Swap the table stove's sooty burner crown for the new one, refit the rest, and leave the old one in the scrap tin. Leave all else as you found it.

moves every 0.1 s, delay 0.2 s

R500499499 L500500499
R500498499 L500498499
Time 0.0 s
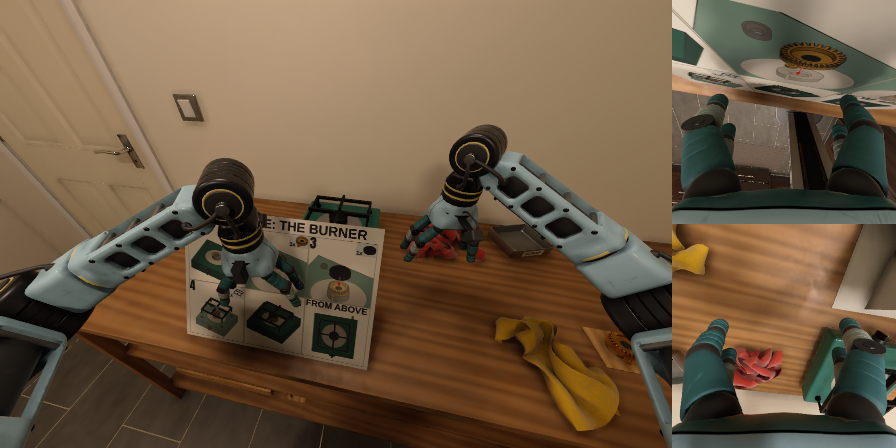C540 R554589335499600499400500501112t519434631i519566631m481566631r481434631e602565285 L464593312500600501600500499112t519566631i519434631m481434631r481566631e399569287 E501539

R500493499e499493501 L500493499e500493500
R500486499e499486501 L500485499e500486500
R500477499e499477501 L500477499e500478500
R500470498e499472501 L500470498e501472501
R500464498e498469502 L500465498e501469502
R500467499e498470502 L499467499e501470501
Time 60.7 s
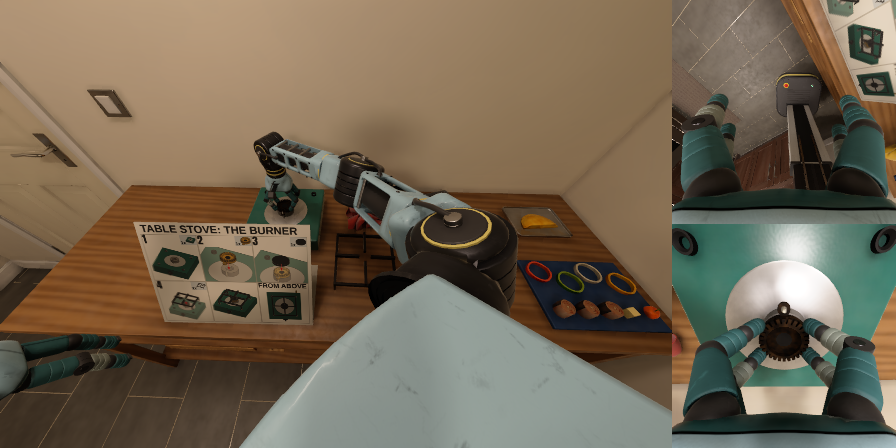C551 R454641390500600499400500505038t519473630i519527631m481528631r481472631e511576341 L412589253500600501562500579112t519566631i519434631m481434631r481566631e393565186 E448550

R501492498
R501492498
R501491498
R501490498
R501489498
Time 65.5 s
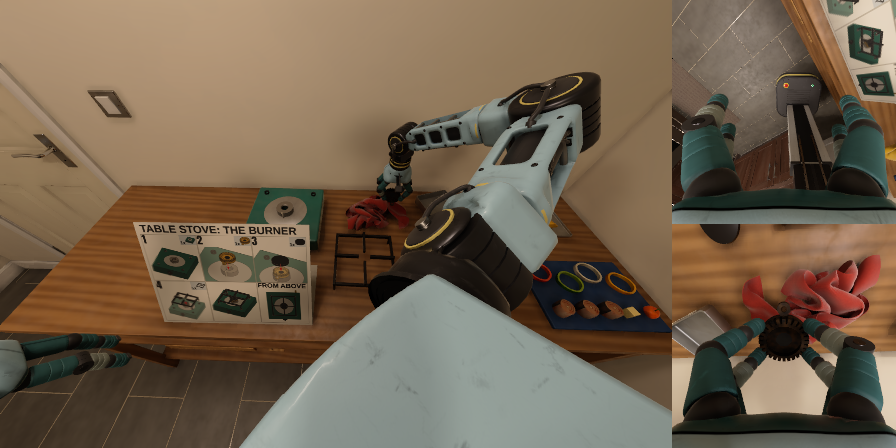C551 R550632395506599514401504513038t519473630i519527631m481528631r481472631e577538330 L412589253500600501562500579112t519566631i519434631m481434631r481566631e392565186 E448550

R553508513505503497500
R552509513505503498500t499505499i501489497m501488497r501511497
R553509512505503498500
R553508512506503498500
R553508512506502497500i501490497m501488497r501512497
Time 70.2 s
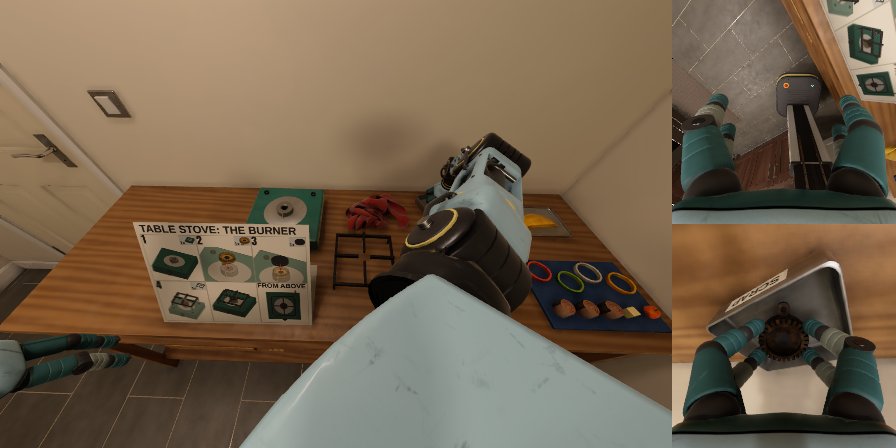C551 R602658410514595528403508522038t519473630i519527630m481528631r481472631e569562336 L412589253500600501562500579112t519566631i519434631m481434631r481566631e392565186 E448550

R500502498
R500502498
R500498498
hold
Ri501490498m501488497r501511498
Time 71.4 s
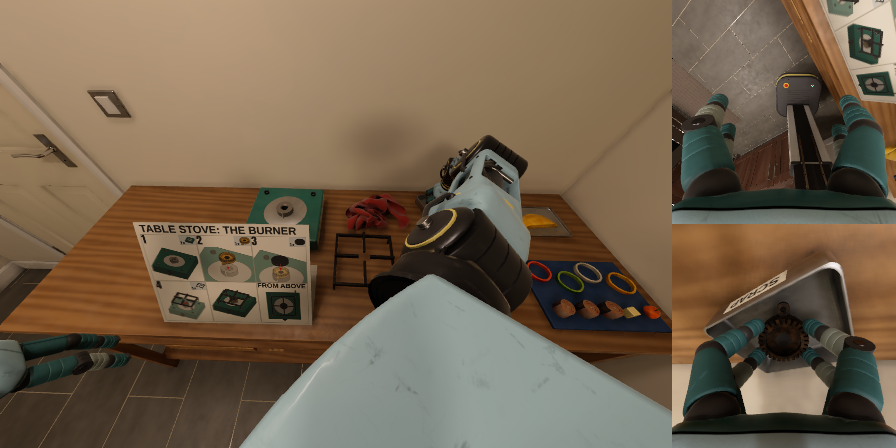C551 R602659410514595528403508522039t519472630i519527630m481528631r481471631e569564336 L412589253500600501562500579112t519566631i519434631m481434631r481566631e392565186 E448550

Rt500495500i500505500m500505500r500495500
Rt500489500i500511500m500510500r500490500
Rm500508500r500492500
Rt500495500i500506500
Rr500499499
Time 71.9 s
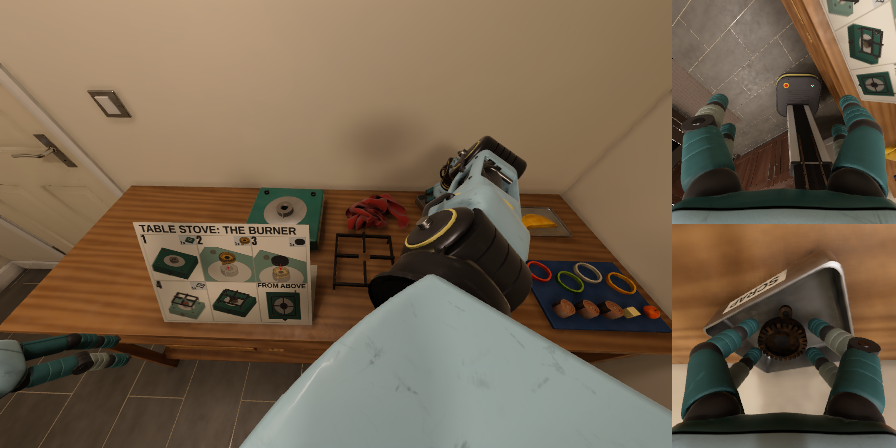C551 R602659410514595528403508522058t519462631i519536631m481537631r481462631e569564336 L412589253500600501562500579112t519566631i519434631m481434631r481566631e392565186 E448550

Rr500500499
Rr500501500
Rr500500501
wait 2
R500494497
R499487496
R498477494
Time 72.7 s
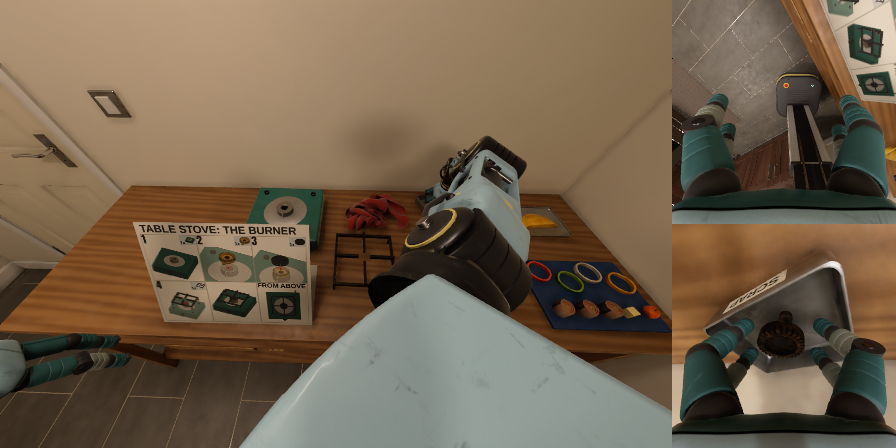C551 R602659410514595528403508522061t519461631i519538631m481539631r481461632e569564336 L412589253500600501562500579112t519566631i519434631m481434631r481566631e392565186 E448550

R497468491
R498463485499500501500
R499462478498501501500
R504470467497502502500
R508480458495503503500
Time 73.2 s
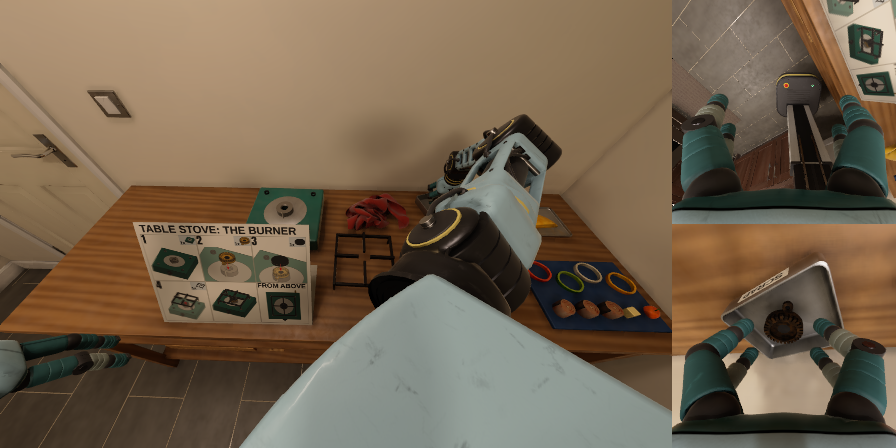C551 R601648407514595528403508522061t519461631i519538631m481539631r481461632e576550332 L412589253500600500562500579112t519566631i519434631m481434631r481566631e392565186 E448550

R511489450494503504500
R513495447493504505500
R514496445492504505500
R515497444492504505500
R514497444492505505500e514484476
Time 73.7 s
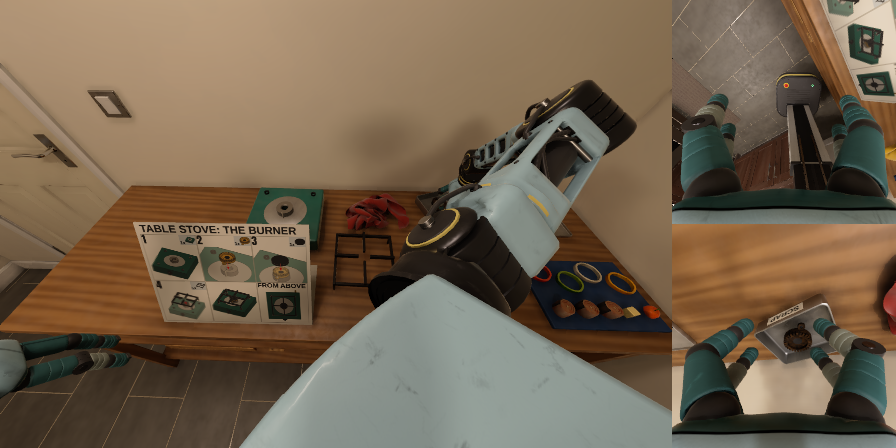C551 R605643389511597521404506526061t519461631i519538631m481539631r481461632e582538324 L412589253500600500562500579112t519566631i519434631m481434631r481566631e392565186 E448550

R514497444492505505500
R514497444492505505500
R515496444492504505500
R515496444492504505500
R514497444493504505500
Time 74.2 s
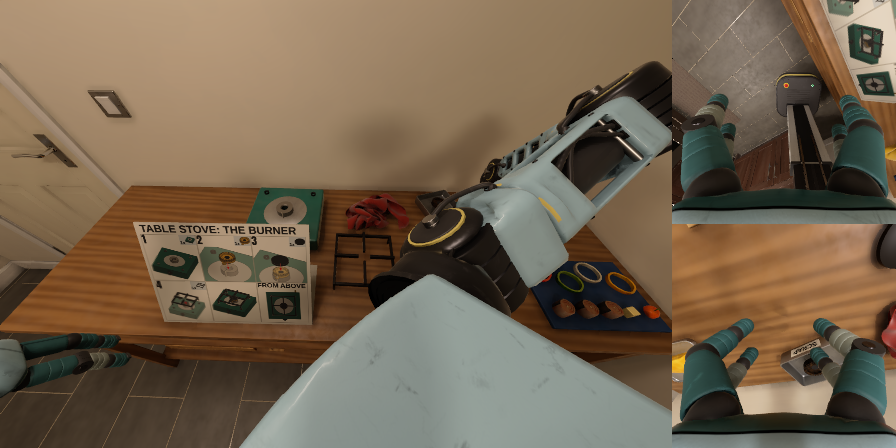C551 R611642368506599511405503531061t519461631i519538631m481539631r481461632e587531315 L411589253500600501562500579112t519566631i519434631m481434631r481566631e392565186 E448550

R514497444493505505500
R513498444493505505500
R513500445494504504500
R513503446496504503500
R512507448e509498473
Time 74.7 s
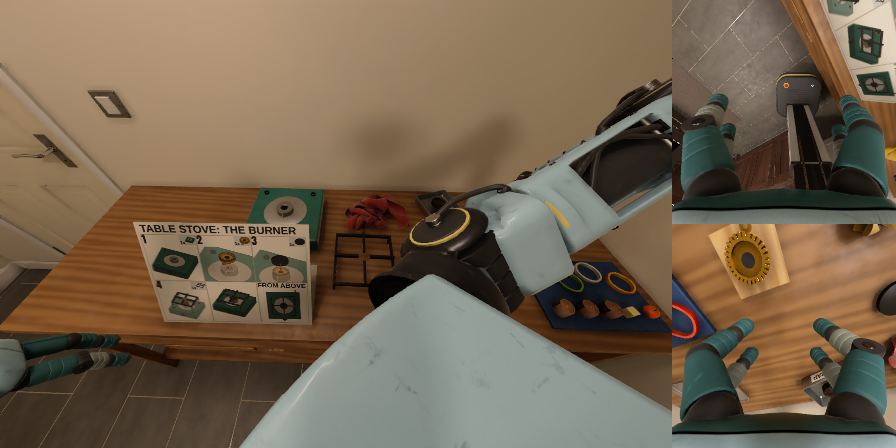C550 R615641349501600502407500536061t519461631i519538631m481539631r481461632e590527307 L411589254500600501562500579112t519566631i519434631m481434631r481566631e392565187 E448550

R511511451499503501500
R508517461
R505522473499502500500
R502523485
R500520494
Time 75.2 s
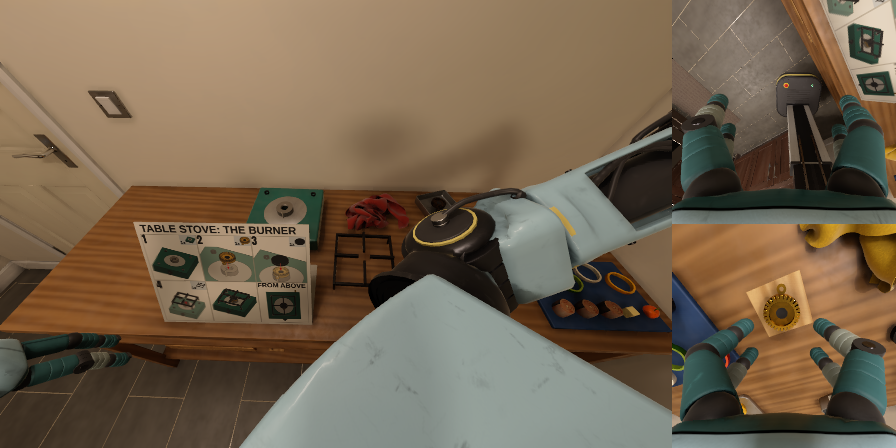C550 R620646330499600500408499540061t519461631i519538631m481539631r481461632e593528297 L411589254500600501562500579112t519566631i519434631m481434631r481566631e392566187 E448550

R499513498
hold
hold
hold
hold
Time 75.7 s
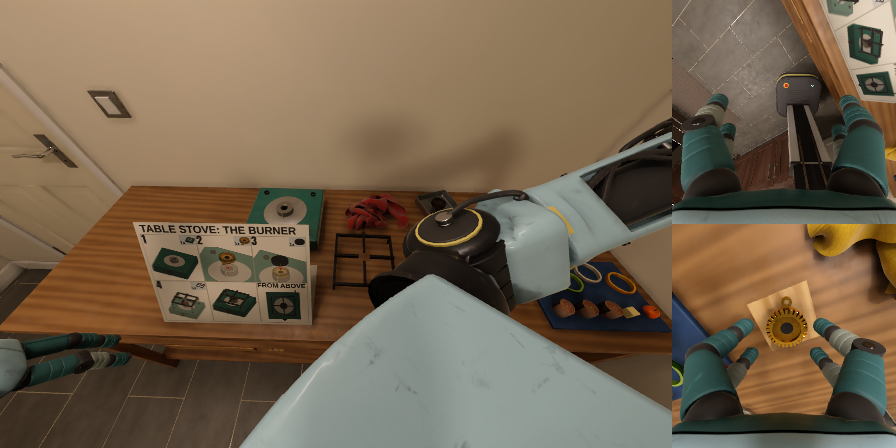C551 R620652329499600499409500541061t519461631i519538631m481539631r481461632e594532298 L411589254500600501562500579112t519566631i519434631m481434631r481566631e392566187 E448550

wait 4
R500500499
hold
hold
hold
R500501498
R499502498
R498505499
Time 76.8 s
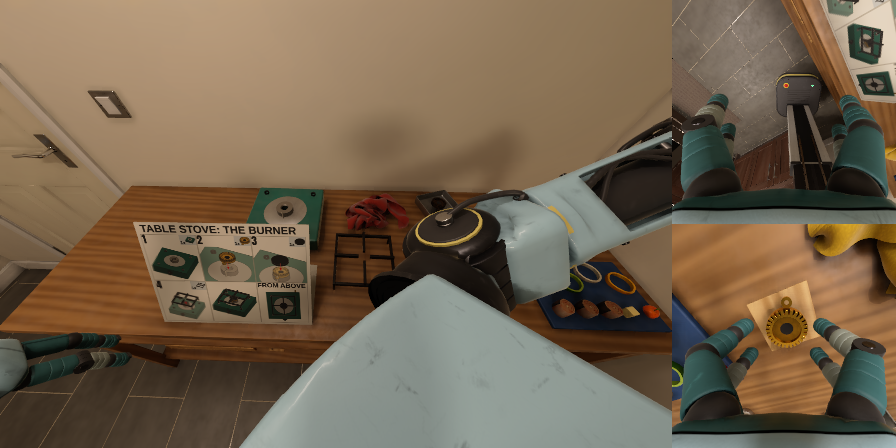C550 R620652329499600499409500541061t519461631i519538631m481539631r481461632e594532299 L411589254500600501562500579112t519566631i519434631m481434631r481566631e392566187 E448550

R498508499
R498510499
R498512499500499500500
R499512499
R499511500
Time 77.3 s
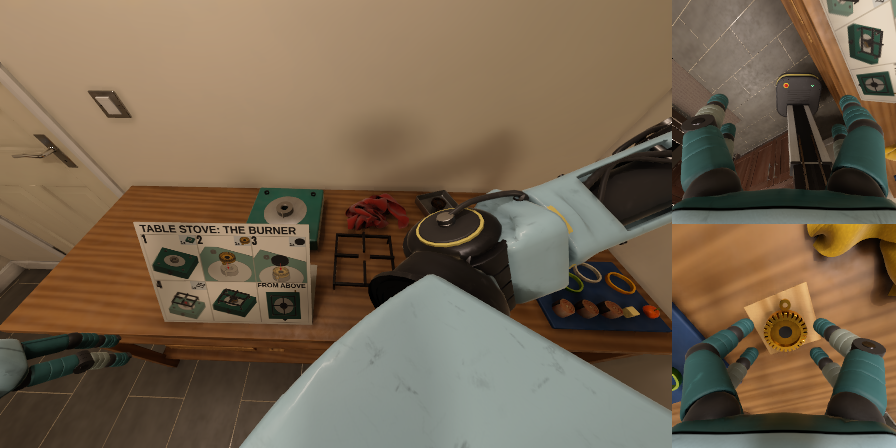C550 R619655329499600499409500541061t519461631i519538631m481539631r481461632e595534300 L411589254500600501562500579112t519566631i519434631m481434631r481566631e392566187 E448550

R500509499
R500506499
hold
hold
hold
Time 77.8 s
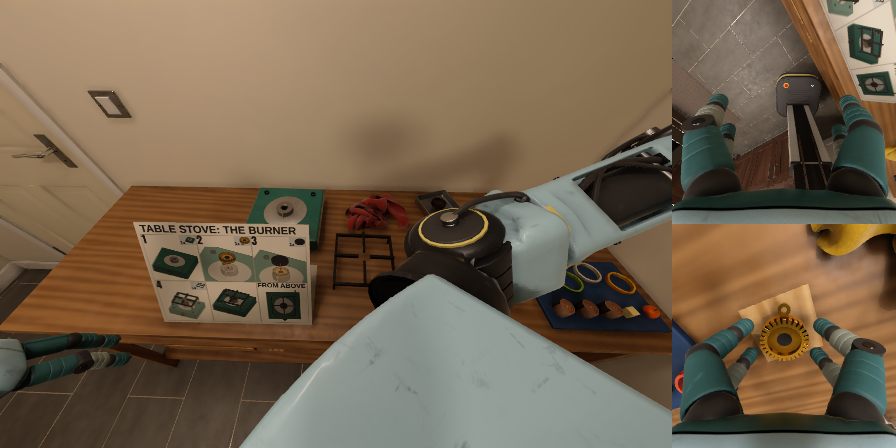C550 R619659329499600499408499540061t519461631i519538631m481539631r481461632e595537301 L411589254500600501562500579112t519566631i519434631m481434631r481566631e392566187 E448550

hold
R499500499t500512500i500488500m500488500r500511499
R499500500
Rt500512500i500488500m500488500r500512499
R500500500t500502500i500496500m500496500r500505500
Rt500503499i500494498m500492498r500509498
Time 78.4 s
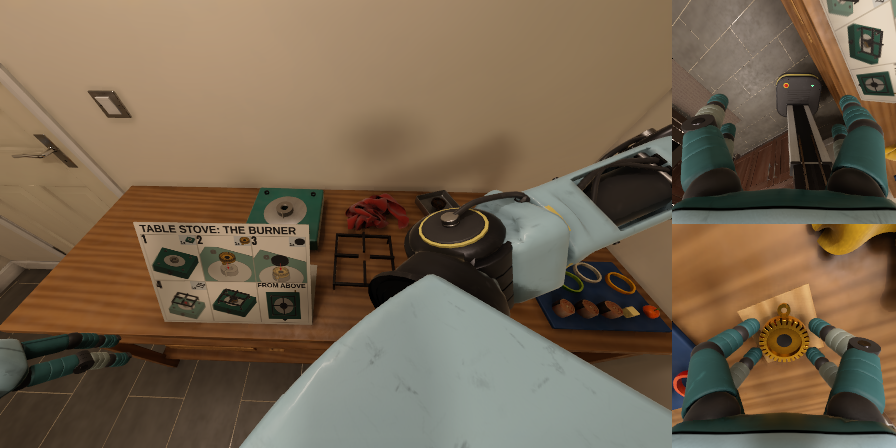C550 R619659329499600499408500540045t519470631i519531631m481531631r481468631e595537301 L411589254500600501562500579112t519566631i519434631m481434631r481566631e392566187 E448550

Rt500506498i500489497m500487497r500513497
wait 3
Rt499505499e502502495
Re505504486
Re507507481
R500499499e507507478
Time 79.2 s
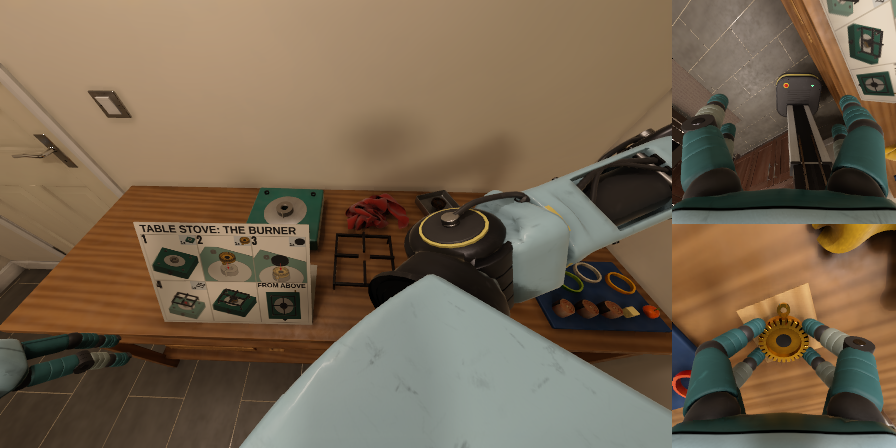C550 R619659329499600499408500540037t519474630i519526630m481529631r481471631e595538301 L412589254500600501562500579112t519566631i519434631m481434631r481566631e392566187 E448550

R500495499
R500489499
R500479499
R500469499
R498458500e495471485
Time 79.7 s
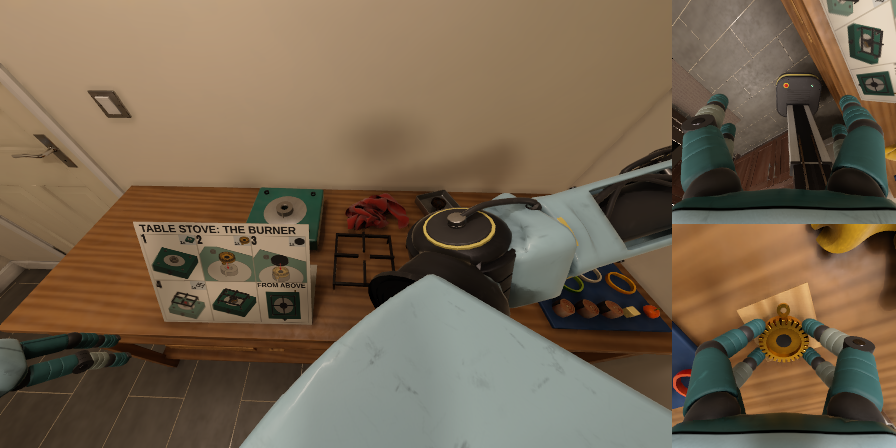C550 R619658329499600499408500540036t519474630i519526630m481529631r481471631e597539295 L411589254500600501562500579112t519566631i519434631m481434631r481566631e391565187 E448550

R496453502
R485458507501499500500
R472468513501497500500
R461479519500496500500
R454487524500495501500e488483518
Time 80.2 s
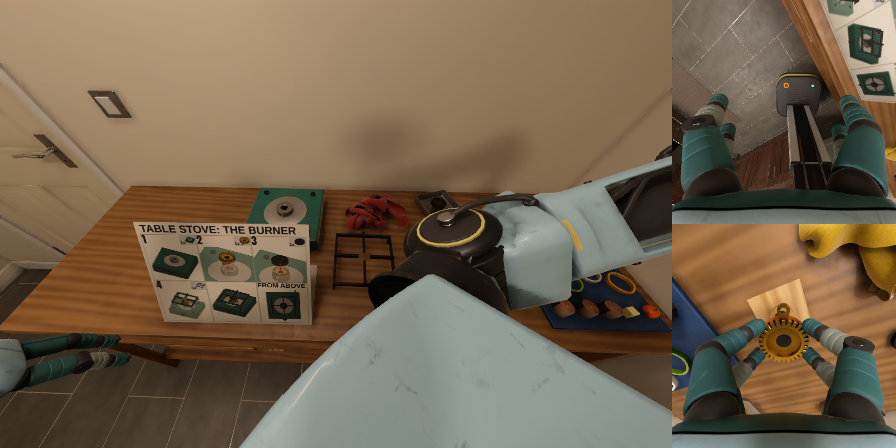C550 R618644330500600499408500540036t519474630i519526630m481529631r481471631e595528290 L411589254500600501562500579112t519566631i519434631m481434631r481566631e392566187 E448550

R451490525500494501500e487486521
R450491524500494501500e487487521
R449490522500494501500e486487522
R449490522500495501500e485488522
R449489523500495501500e485490522
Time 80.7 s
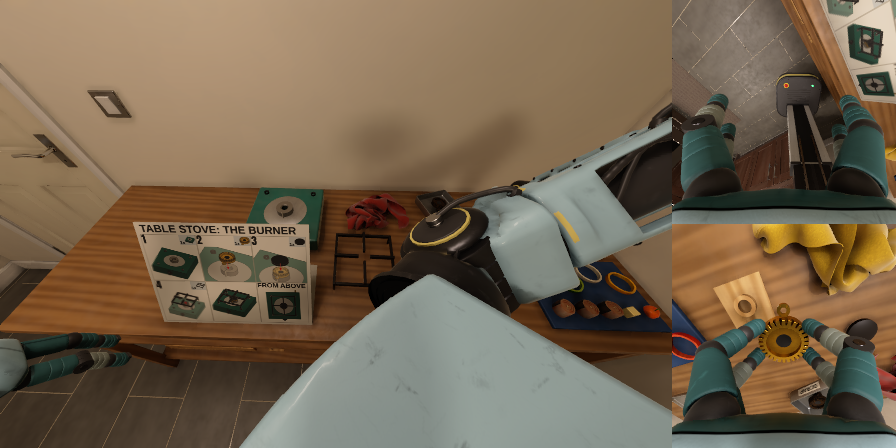C551 R599637340500600499406500533036t519474630i519526630m481529631r481471631e588519299 L412589254500600501562500579112t519566631i519434631m481434631r481566631e392565187 E448550

R449490523500495501500e485492521
R450490524500494500500e486494520
R451490524501494500500
R451490524501494501500
R451490524501495501500
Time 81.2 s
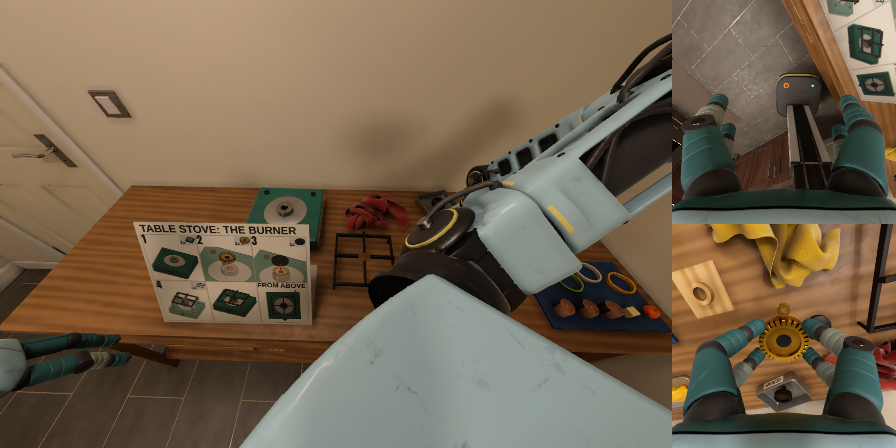C551 R582634348500600499404500527036t519474630i519526630m481529631r481471631e583516306 L412589254500600501562500579112t519566631i519434631m481434631r481566631e392565187 E448550

R450491524500495501500
R449492523500495501500e491506521
R448493522500495501500e492509521
R448493520501495501500e492511521
R447493518501495500500e490512522
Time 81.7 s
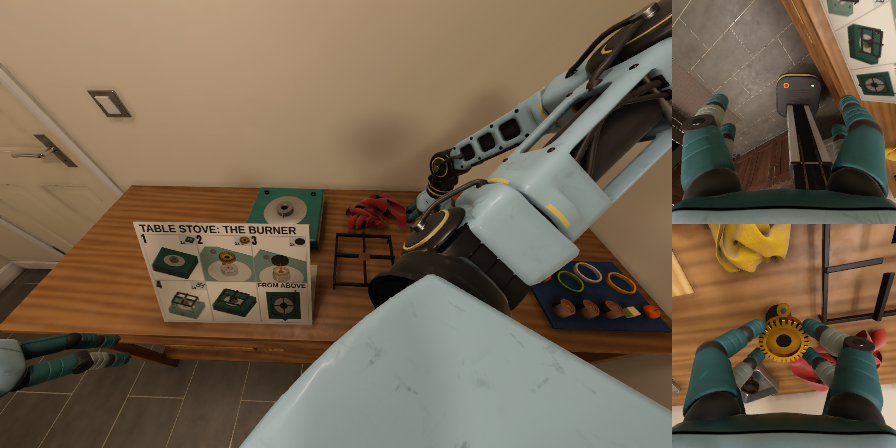C551 R562631358500600499402500520036t519474630i519526630m481529631r481471631e578515314 L412589253500600501562500579112t519566631i519434631m481434631r481566631e392565187 E448550

R446494517501495500500e491515522
R446496516501495501500
R446497516500496501500
R447497516500496501500
R448496516500496501500
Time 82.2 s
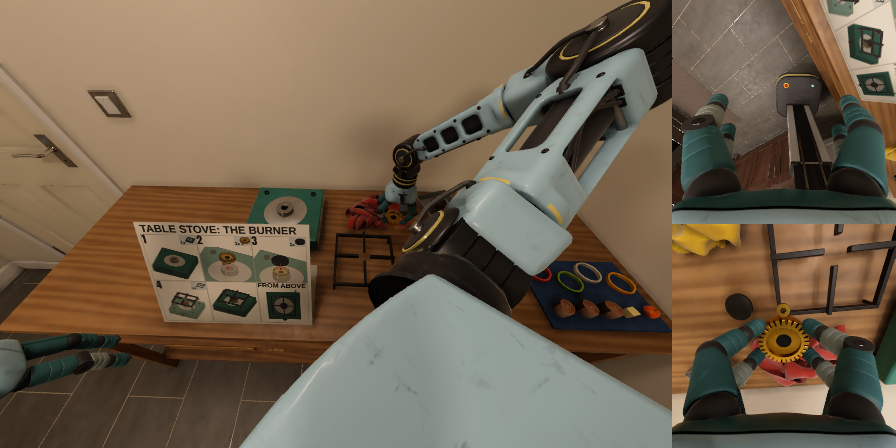C551 R542629366500600499401500513036t519474630i519526630m481529631r481471631e575521323 L412589253500600501562500579112t519566631i519434631m481434631r481566631e392565186 E448550

R447496516501496501500
R446495516501495501500
R445495517501495500500
R445495518501496501500
R447496518501496501500
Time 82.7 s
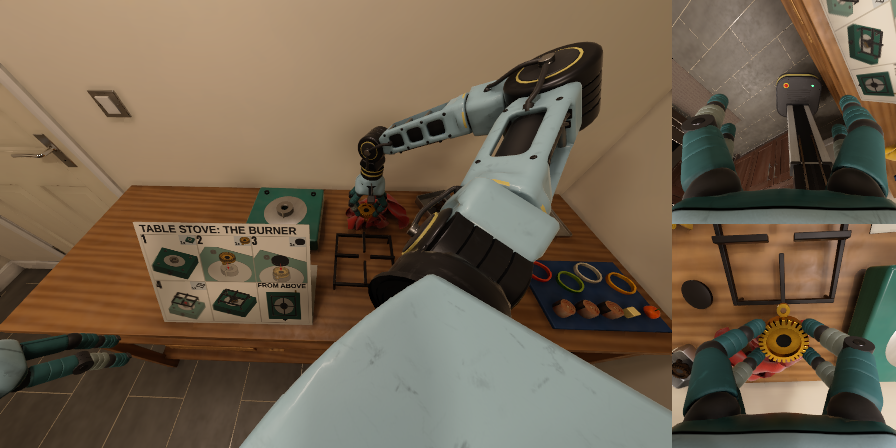C551 R519628374500600499400500506036t519474630i519526630m481529631r481471631e571537334 L412589253500600501562500579112t519566631i519434631m481434631r481566631e392565186 E448550

R448496517501497501500e471598513
R448496516
R445496514
R442497511
R441498509501500500500
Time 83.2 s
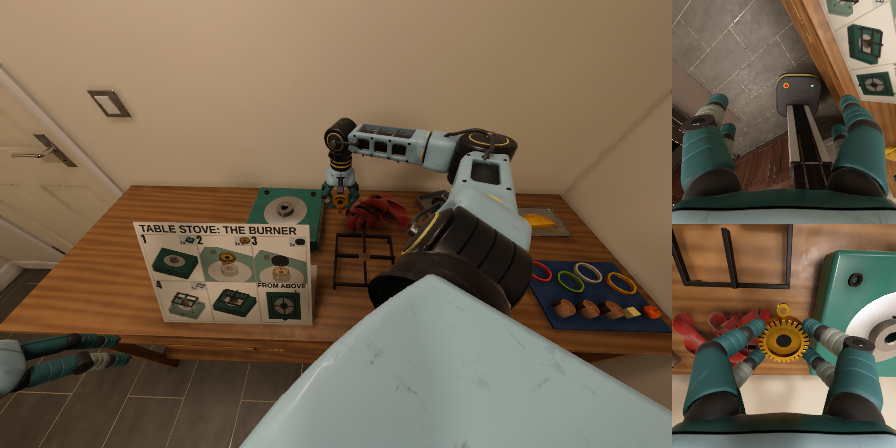C551 R500627380499600498400499502036t519474630i519526630m481529631r481471631e564565339 L412589253500600501562500579112t519566631i519434631m481434631r481566631e392565186 E448550

R441498509501501500500
R442498509
R442497510502502500500
R443497509502502500500i499492498m499487497r499513497
R444499509502502500500
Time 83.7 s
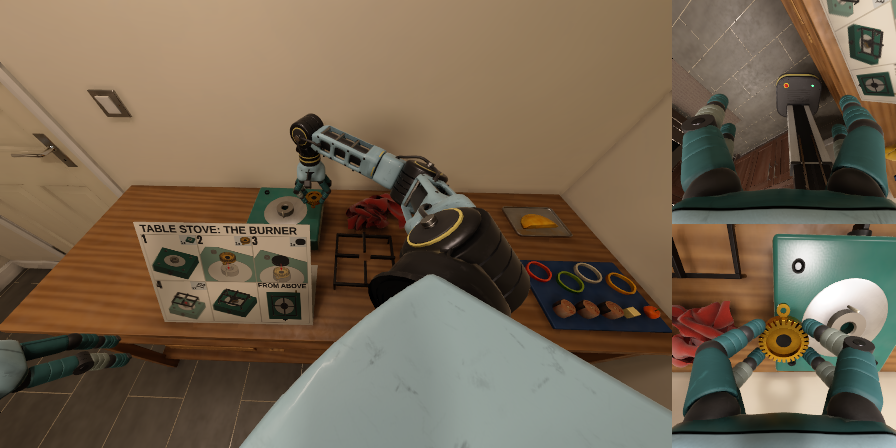C551 R477627386500600497400500503036t519474630i519526630m481529631r481471631e536580342 L412589253500600501562500579112t519566631i519434631m481434631r481566631e392565186 E448550

R446503508
R456512506502501500500
R469520504
R482522502
R492520501
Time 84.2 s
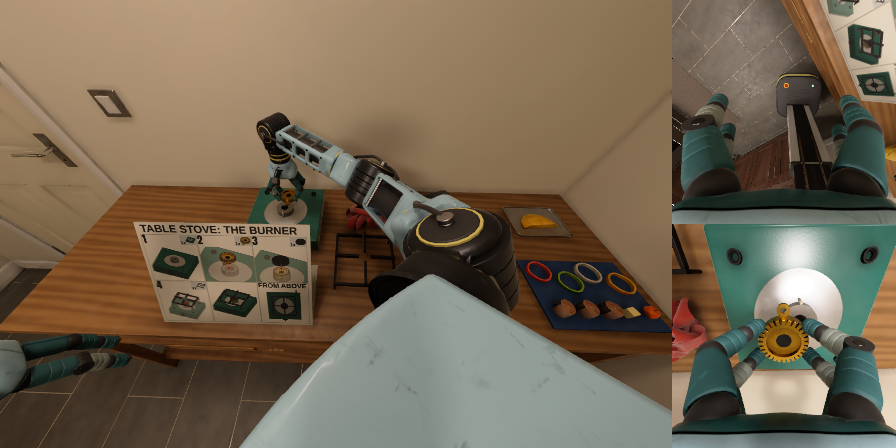C551 R458628389500600497400500506036t519474630i519526630m481529631r481471631e517578341 L412589253500600501562500579112t519566631i519434631m481434631r481566631e393565186 E448550

R497513500
hold
hold
hold
hold
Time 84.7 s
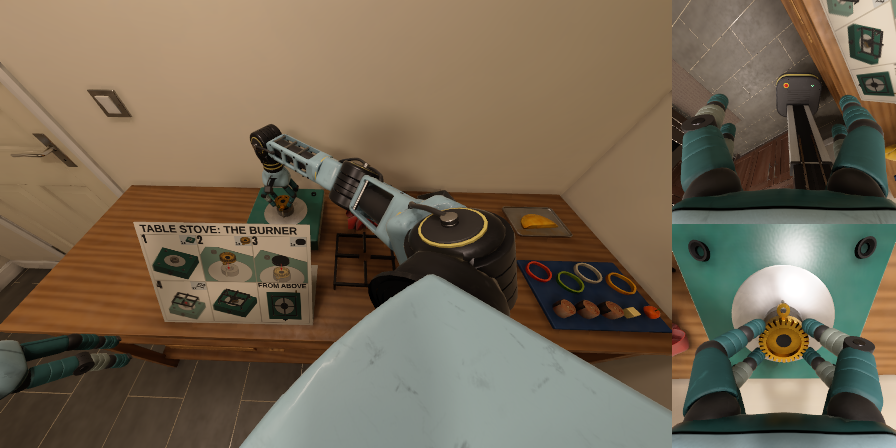C551 R453636390500600499400500506036t519474630i519526630m481529631r481471631e510578339 L412589253500600501562500579112t519566631i519434631m481434631r481566631e392565186 E448550

hold
hold
hold
R502498499
hold
R502498498
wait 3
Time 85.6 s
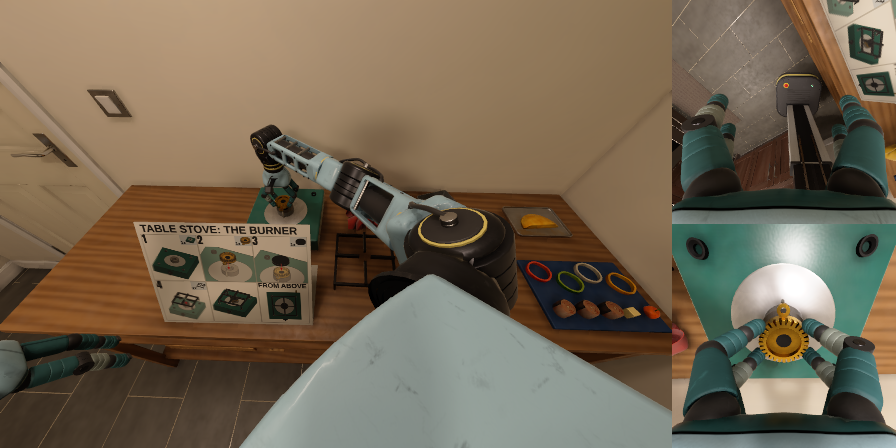C551 R453636390500600499400500506036t519474630i519526630m481529631r481471631e511578339 L412589253500600501562500579112t519566631i519434631m481434631r481566631e393565186 E448550

hold
R501499499
R502499499
R502500499
R502501499
R501502499
R501502499
R501502499
hold
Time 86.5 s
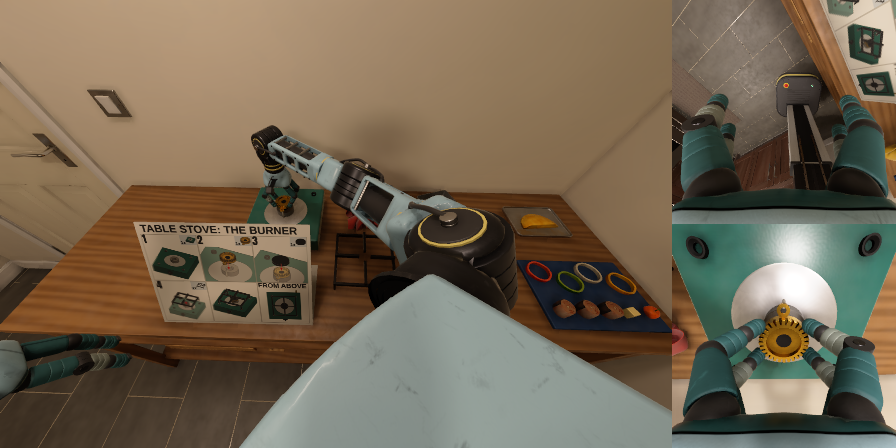C551 R453637390500600499400500506036t519474630i519526630m481529631r481471631e510579339 L412589253500600501562500579112t519566631i519434631m481434631r481566631e393565186 E448550

R501501498
R501502498t500504500i499492499m499487497r499513497
R501502498
R501502498
R501502498
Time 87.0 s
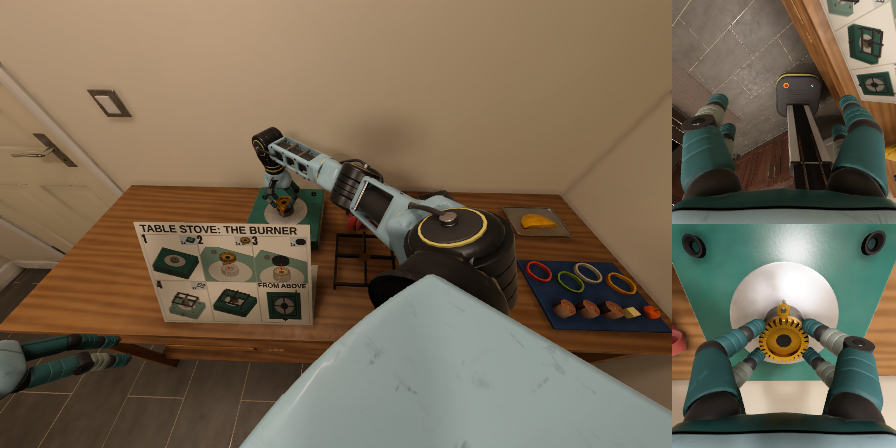C551 R453638390500600499400500506037t519473630i519526630m481529631r481471631e510579339 L412589253500600501562500579112t519566631i519434631m481434631r481566631e393565186 E448550

R501502498t500505499i499492498m499487497r499513497
R501502499
R501502499
hold
R501501499
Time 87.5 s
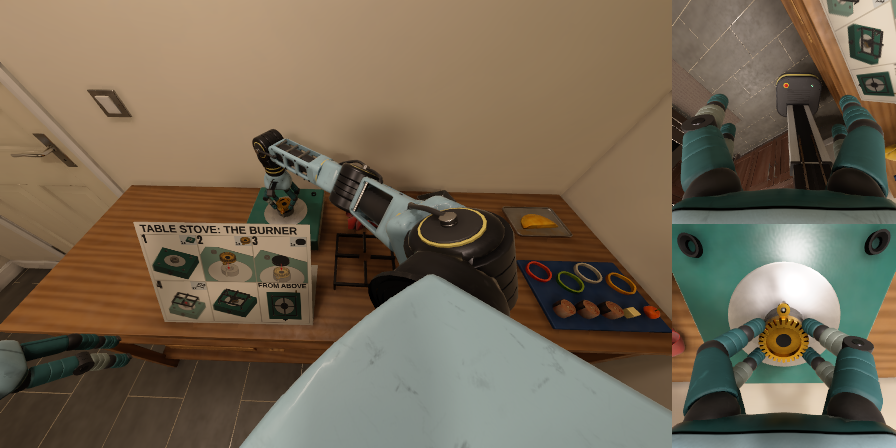C551 R453639390500600499400500506037t519474631i519526631m481529631r481471631e510579339 L412589253500600501562500579112t519566631i519434631m481434631r481566631e393565186 E448550

R501501498
R501502498
R501502498
R501502498
R500502499
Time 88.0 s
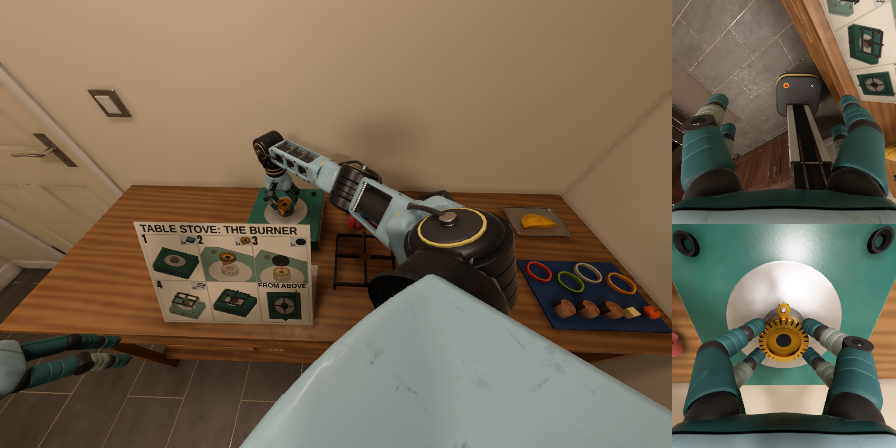C551 R453640390500600499400500506036t519474631i519526631m481529631r481471631e510579339 L412589253500600501562500579112t519566631i519434631m481434631r481566631e393565186 E448550

hold
R501501499
R501502499
hold
R501499499
